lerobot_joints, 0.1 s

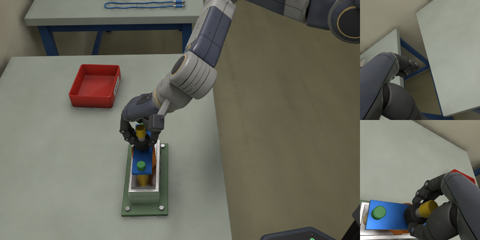R joints 38 88 -100 99 49 -85 100, 533 -187 150, 0 1 -100, 84 -54 0, 27, tips 14 25 124, 25 67 125, 5 67 126, -10 43 55, -22 42 51. L joints 69 61 -48 123 59 -107 25, 413 303 276, 0 0 -100, -100 0 0, 96, tips 15 12 123, 21 -106 124, 4 -106 125, -13 -107 122, -28 -104 102. Torso joints 613. Base. Camera 540 358 760, -12 -69 -71, -98 18 -1
{"right_j1.pos": 38.0, "right_j2.pos": 87.9, "right_j3.pos": -99.8, "right_j4.pos": 99.4, "right_j5.pos": 49.0, "right_j6.pos": -85.1, "right_j7.pos": 99.8, "right_grip.pos": 28, "right_thumb_x.pos": 14.3, "right_thumb_y.pos": 25.5, "right_thumb_z.pos": 124.2, "right_index_x.pos": 24.6, "right_index_y.pos": 67.2, "right_index_z.pos": 124.8, "right_middle_x.pos": 5.3, "right_middle_y.pos": 67.4, "right_middle_z.pos": 125.7, "right_ring_x.pos": -9.9, "right_ring_y.pos": 43.2, "right_ring_z.pos": 55.5, "right_little_x.pos": -21.9, "right_little_y.pos": 41.9, "right_little_z.pos": 50.8, "left_j1.pos": 69.2, "left_j2.pos": 61.0, "left_j3.pos": -48.0, "left_j4.pos": 122.9, "left_j5.pos": 58.8, "left_j6.pos": -107.0, "left_j7.pos": 25.5, "left_grip.pos": 100, "left_thumb_x.pos": 15.0, "left_thumb_y.pos": 12.0, "left_thumb_z.pos": 123.1, "left_index_x.pos": 21.1, "left_index_y.pos": -105.7, "left_index_z.pos": 124.2, "left_middle_x.pos": 4.0, "left_middle_y.pos": -106.2, "left_middle_z.pos": 125.3, "left_ring_x.pos": -12.5, "left_ring_y.pos": -106.9, "left_ring_z.pos": 121.5, "left_little_x.pos": -28.2, "left_little_y.pos": -104.4, "left_little_z.pos": 102.2, "t1.pos": 612.5, "forward.pos": 0.0, "left.pos": 0.0, "turn_left.pos": 0.0}

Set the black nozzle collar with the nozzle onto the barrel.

{"right_j1.pos": 27.5, "right_j2.pos": 86.1, "right_j3.pos": -97.1, "right_j4.pos": 87.9, "right_j5.pos": 55.2, "right_j6.pos": -102.6, "right_j7.pos": 121.3, "right_grip.pos": 12, "right_thumb_x.pos": 16.5, "right_thumb_y.pos": 52.7, "right_thumb_z.pos": 115.1, "right_index_x.pos": 22.3, "right_index_y.pos": 55.0, "right_index_z.pos": 121.2, "right_middle_x.pos": 5.3, "right_middle_y.pos": 52.8, "right_middle_z.pos": 120.2, "right_ring_x.pos": -10.1, "right_ring_y.pos": 43.5, "right_ring_z.pos": 55.3, "right_little_x.pos": -21.5, "right_little_y.pos": 41.9, "right_little_z.pos": 50.8, "left_j1.pos": 69.2, "left_j2.pos": 61.0, "left_j3.pos": -48.0, "left_j4.pos": 122.9, "left_j5.pos": 58.9, "left_j6.pos": -107.0, "left_j7.pos": 25.5, "left_grip.pos": 100, "left_thumb_x.pos": 15.0, "left_thumb_y.pos": 12.0, "left_thumb_z.pos": 123.1, "left_index_x.pos": 21.1, "left_index_y.pos": -105.7, "left_index_z.pos": 124.2, "left_middle_x.pos": 4.0, "left_middle_y.pos": -106.2, "left_middle_z.pos": 125.3, "left_ring_x.pos": -12.6, "left_ring_y.pos": -106.9, "left_ring_z.pos": 121.5, "left_little_x.pos": -28.2, "left_little_y.pos": -104.4, "left_little_z.pos": 102.2, "t1.pos": 612.5, "forward.pos": 0.2, "left.pos": 0.0, "turn_left.pos": 0.0}
